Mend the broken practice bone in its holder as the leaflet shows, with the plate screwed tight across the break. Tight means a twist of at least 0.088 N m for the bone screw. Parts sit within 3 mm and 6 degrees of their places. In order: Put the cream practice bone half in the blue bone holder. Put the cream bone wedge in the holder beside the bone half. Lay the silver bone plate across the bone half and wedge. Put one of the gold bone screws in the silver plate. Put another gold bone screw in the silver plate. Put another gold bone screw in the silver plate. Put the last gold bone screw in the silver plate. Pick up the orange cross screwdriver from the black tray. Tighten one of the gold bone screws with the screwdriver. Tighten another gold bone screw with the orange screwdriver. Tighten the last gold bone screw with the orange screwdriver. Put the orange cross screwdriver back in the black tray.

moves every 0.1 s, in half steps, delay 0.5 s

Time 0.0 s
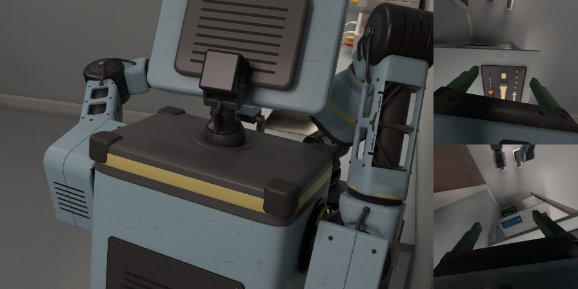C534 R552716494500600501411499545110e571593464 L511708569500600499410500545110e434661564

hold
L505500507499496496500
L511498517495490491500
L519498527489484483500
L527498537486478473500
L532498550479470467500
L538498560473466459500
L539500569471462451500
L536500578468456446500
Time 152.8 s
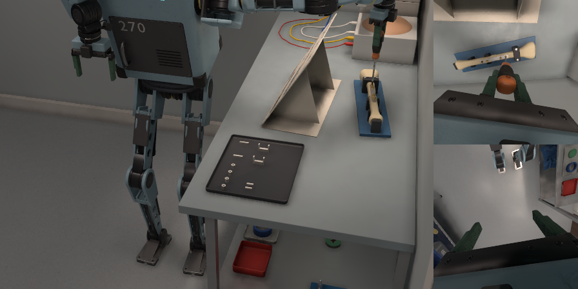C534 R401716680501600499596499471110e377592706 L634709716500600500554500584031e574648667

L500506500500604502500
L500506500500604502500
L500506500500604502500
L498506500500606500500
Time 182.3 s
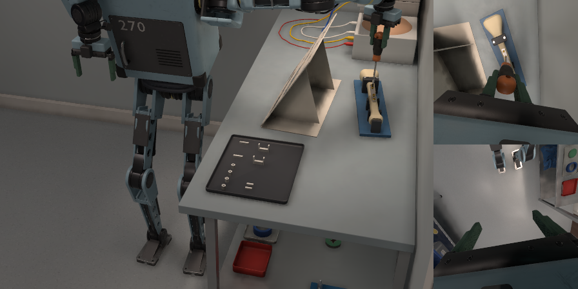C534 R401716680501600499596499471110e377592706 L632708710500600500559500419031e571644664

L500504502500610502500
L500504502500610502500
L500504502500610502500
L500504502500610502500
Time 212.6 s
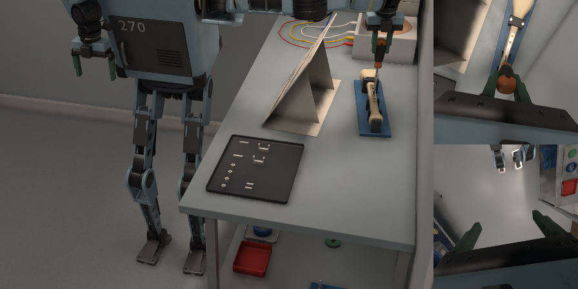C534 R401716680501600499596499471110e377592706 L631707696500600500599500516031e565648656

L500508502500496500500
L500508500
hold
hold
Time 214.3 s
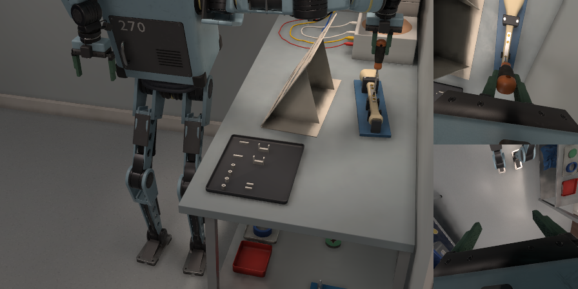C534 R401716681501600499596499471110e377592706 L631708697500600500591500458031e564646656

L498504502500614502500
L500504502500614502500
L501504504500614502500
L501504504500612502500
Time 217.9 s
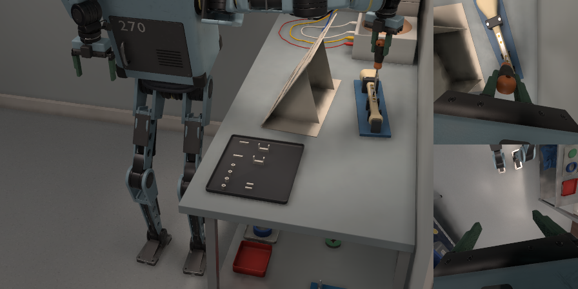C534 R401716680501600499596499471110e377592706 L630708696500600500577500436031e564646656

L500504500500594502500
L500504502500610502500
L498504502500612502500
L498504502500612502500
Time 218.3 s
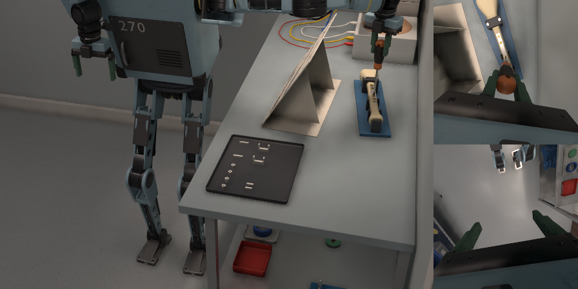C534 R401716680501600499596499471110e377592706 L630709697501600500577499436031e564646656

L500504502500610502500
L501504504500612502500
L501504504500612502500
L501504504500610502500
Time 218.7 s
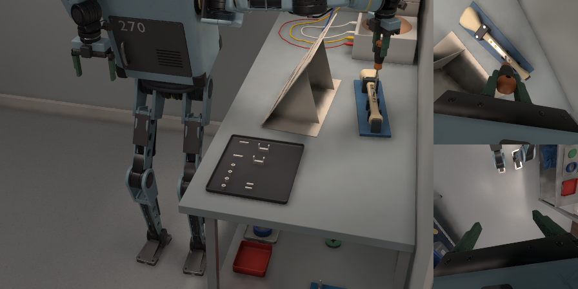C534 R401716680501600499596499471110e377592706 L630709697500600500521500402031e564644657

L501504504500612502500
L503504504500612502500
L503504504500604502500
L500504502500566500500
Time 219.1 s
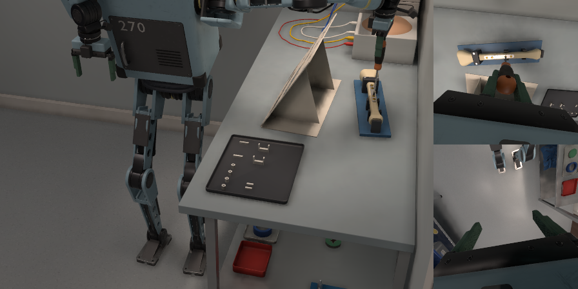C534 R401716680501600499596499471110e377592706 L630709697500600500441500420031e564640658

L500504502502526500500
hold
hold
L500492502
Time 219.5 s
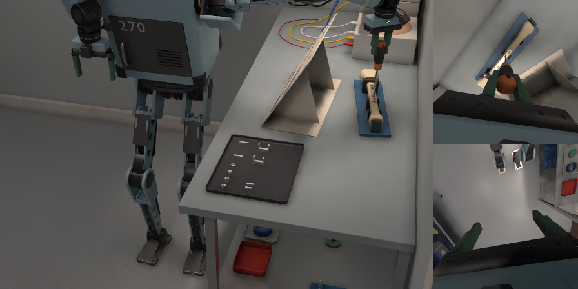C534 R401716680501600499596499471110e377592706 L631709697500600500401500489031e565636661

L497480496
L483466473
L460454442500504500500
L439470418500504500500e429478447
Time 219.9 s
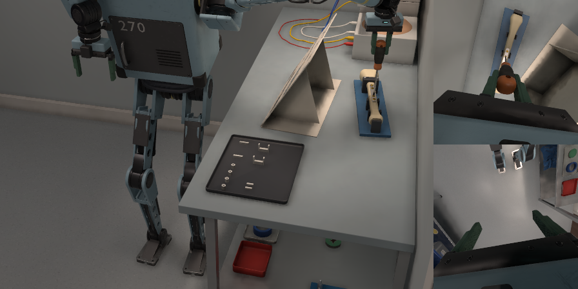C534 R401716680501600499596499471110e377592706 L631709697500600500400500508031e565636661

L433482407500504500500e417486441
L430488403500504502500
L429492406498504502500
L425496407498506500500
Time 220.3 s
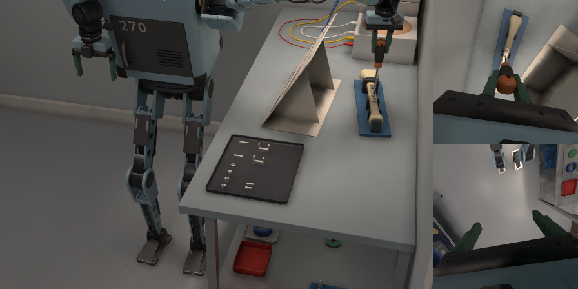C534 R401715681500600499596499471110e377592706 L628704693500600500400500510031e559632656

L425498407500506500500
L425500407500504502500
L425502407500504502500
L423506409500504500500
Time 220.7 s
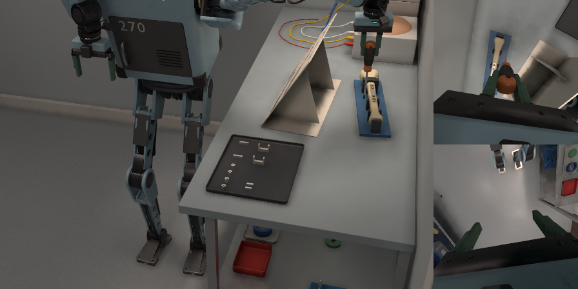C534 R401716680500600499596499471110e377592706 L613700673500600500401500513031e540629644

L423508409498504500500
L423508409498506500500
L423510409500506500500
L424514411500504500500
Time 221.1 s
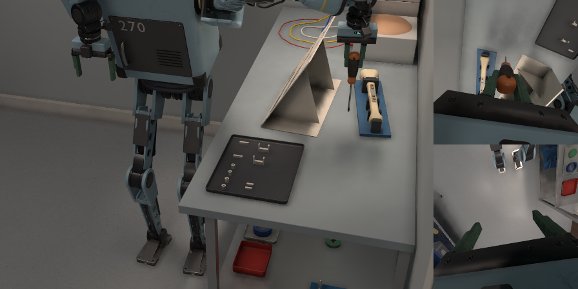C534 R401716680500600499596499471110e377592706 L597700652500600500401500517031e519630637

L422516411500504500500
L422518411498504500500
L420522414498506500500
L421526416
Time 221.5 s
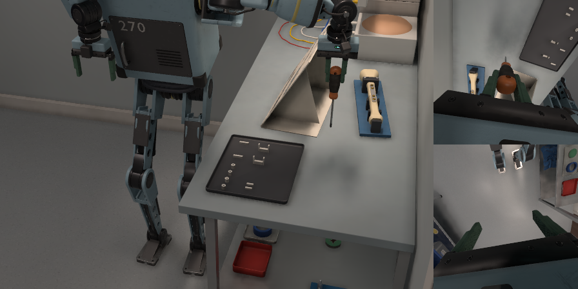C534 R401716680500600499596499471110e377592706 L579702631500600500402500520031e501634634

L421530419500504500500
L427538427500506500500
L431542436
L445540456500504500500
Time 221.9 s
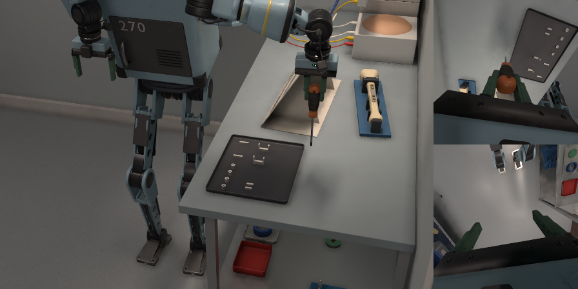C534 R401716680501600499596499471110e377592706 L562706612500600500403500523031e487639634

L462536473
L481532487
L495528497
L500520500
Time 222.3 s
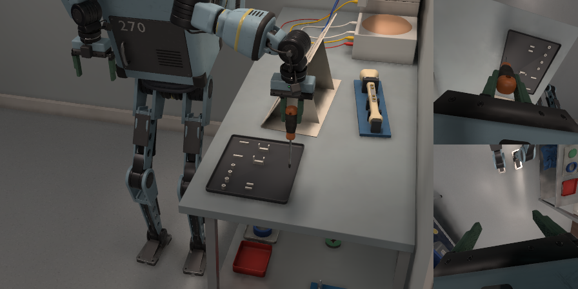C534 R401716680501600499596499471110e377592706 L545713594500600500404500527031e479647635

L502516502
L502510502
L500506500
hold
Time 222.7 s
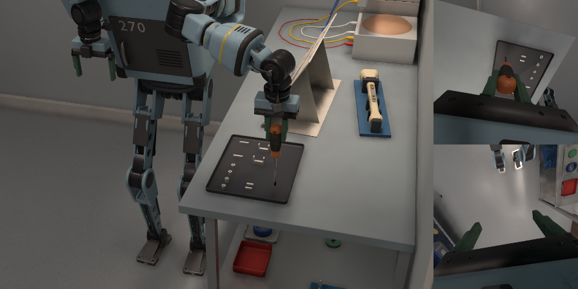C534 R401716680501600499596499471110e377592706 L538721589500600501404500528031e477651635

hold
hold
L500506500500500502508
L502506502
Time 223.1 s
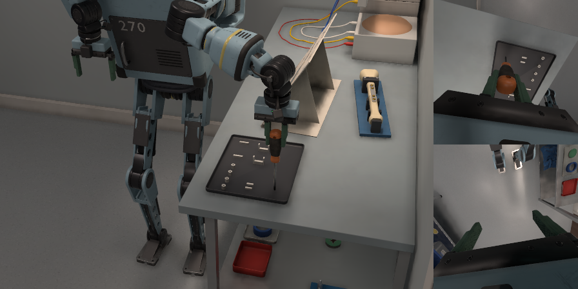C534 R401716681501600499596499471110e377592706 L538724589500600500404500528031e477652634

L504504509
L506502521500500500500
L509504537
L513506548502500500508
L517512554
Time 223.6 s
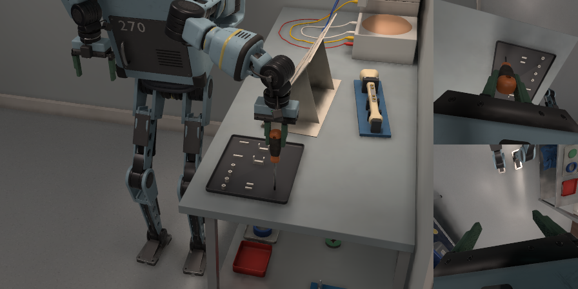C534 R401716681501600499596499471110e377592706 L538724589500600500404500528031e477652634

L518518560e496494503
L518524560
L518530560
L518540562
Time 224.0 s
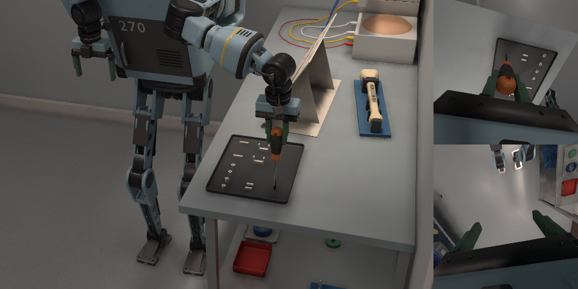C534 R401716680501600499596499471110e377592706 L539724594500600499404500528032e475651635

L518550560
L517560558
L516562552
L513562544
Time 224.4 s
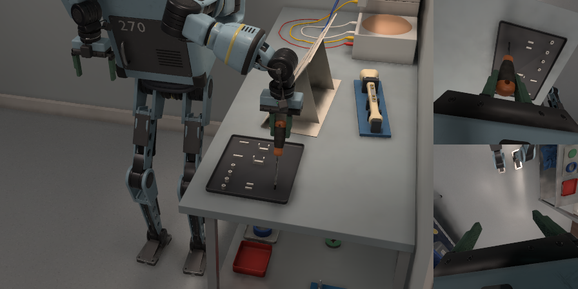C534 R401716681501600499596499471110e377592706 L543728607500600499404500528032e475650636

L512562539
L510562531
L508560521e519534492
L505554513
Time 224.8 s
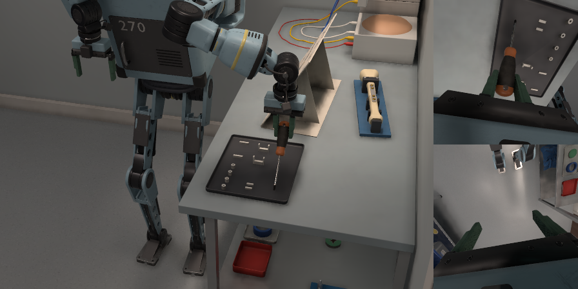C534 R401716680501600499596499471110e377592706 L547739620500600500404500528032e477656634

L502548510
L501536506
L501526504
L500512502
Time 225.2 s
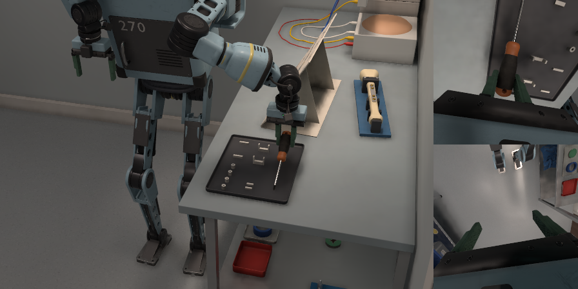C534 R401716680501600499596499471110e377592706 L549753628500600500404500528032e481664632

L500504500
hold
hold
L500504500500500502512
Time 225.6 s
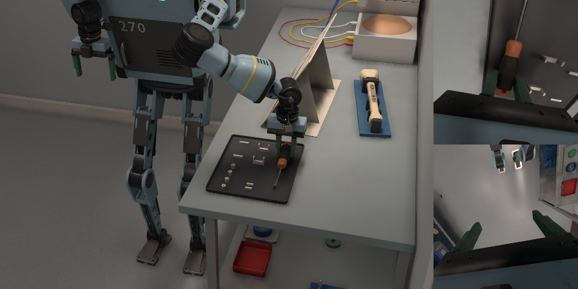C534 R401716680501600499596499471110e377592706 L550762630500600500404500528032e482670632

hold
hold
hold
L500484500
L500456500
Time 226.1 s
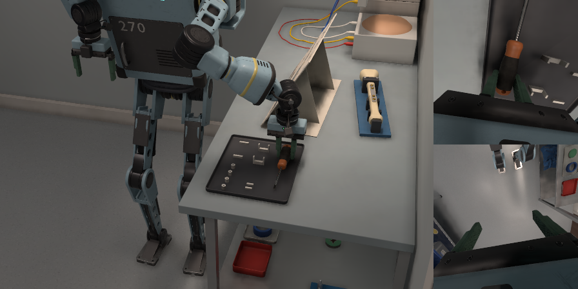C534 R401716681501600499596499471110e377593706 L550763630500600500404500528031e483670632

L496424503
L491396508e475428509
L481392518e467422517
L470406532e456432523
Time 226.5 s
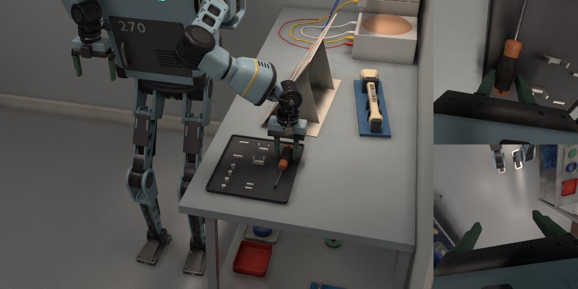C534 R401716680501600499596499471110e377593706 L550763630500600500404500528043e483669632

L464440537e458456522
L470474532502500500500e467478519
L481494520
L491500508
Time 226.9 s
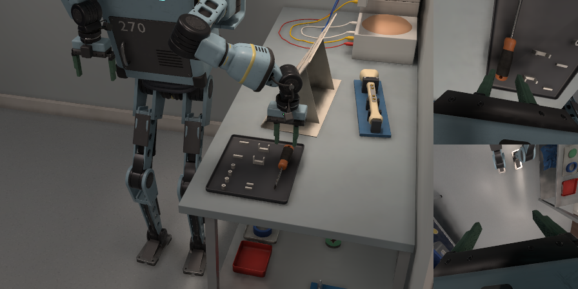C534 R401716680501600499596499471110e377592706 L549744631500600499404500528043e477655634

hold
hold
hold
hold
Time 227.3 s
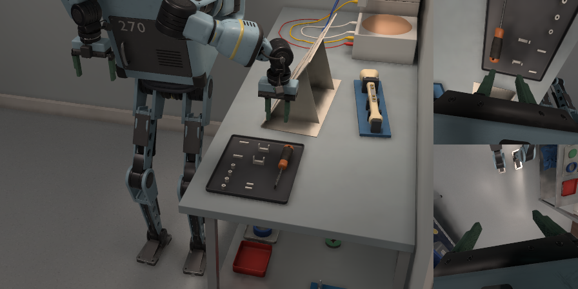C534 R401716681501600499596499471110e377592706 L542733638500600500404500528043e470649638

hold
hold
hold
hold
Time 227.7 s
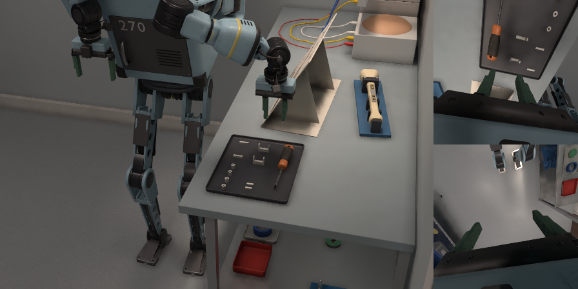C534 R401716680501600499596499471110e377592706 L541733638500600500404500528043e469649638

hold
hold
hold
hold
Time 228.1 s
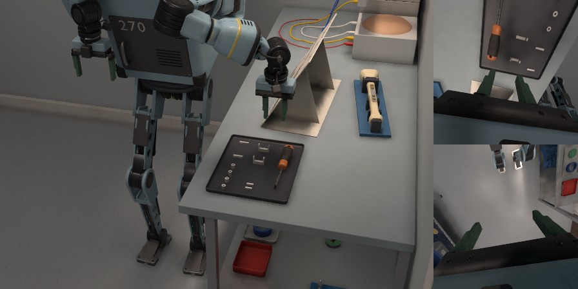C534 R401716680501600499596499471110e377592706 L541733638500600500404500528043e469649638

hold
hold
hold
hold
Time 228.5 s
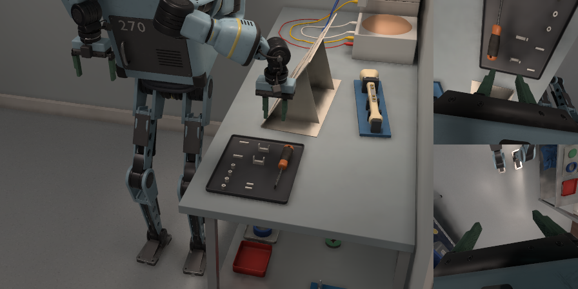C534 R401716680501600499596499471110e377592706 L541733638500600500404500528043e469649638

done
